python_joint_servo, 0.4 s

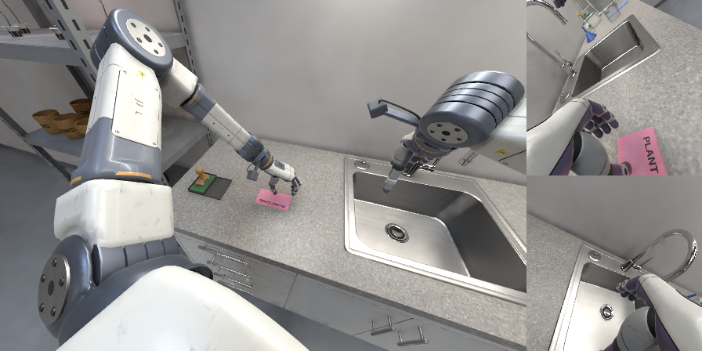R joints 102 21 -84 101 -114 91 -102, 559 -2 244, 0 0 -100, 100 0 0, 96, tips 15 -12 123, 21 106 124, 4 106 125, -13 107 122, -28 104 102. L joints -47 136 7 110 34 16 61, 503 258 43, 6 -8 -99, -56 82 -10, 51, tips 15 -14 124, 21 -80 125, 4 -80 125, -13 -80 122, -28 -82 109. Torso joints 730. Base. Camera 115 52 536, 57 45 -69, 62 -78 0
right.servo_j([1.778, 0.363, -1.460, 1.757, -1.982, 1.596, -1.775])
right.gripper.move(0.096)
right.move_thumb(0.015, -0.012, 0.123)
right.move_index(0.021, 0.106, 0.124)
right.move_middle(0.004, 0.106, 0.125)
right.move_ring(-0.013, 0.107, 0.122)
right.move_little(-0.028, 0.104, 0.102)
left.servo_j([-0.813, 2.380, 0.122, 1.923, 0.586, 0.275, 1.066])
left.gripper.move(0.051)
left.move_thumb(0.015, -0.014, 0.124)
left.move_index(0.021, -0.080, 0.125)
left.move_middle(0.004, -0.080, 0.125)
left.move_ring(-0.013, -0.080, 0.122)
left.move_little(-0.028, -0.082, 0.109)
torso.move(0.730)
base.move(0.000, 0.000, 0.000)

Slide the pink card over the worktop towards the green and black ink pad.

right.servo_j([1.778, 0.361, -1.460, 1.755, -1.982, 1.595, -1.775])
left.servo_j([-0.846, 2.358, 0.143, 1.918, 0.582, 0.257, 1.046])
left.gripper.move(0.052)
left.move_ring(-0.012, -0.080, 0.122)
left.move_little(-0.027, -0.082, 0.109)
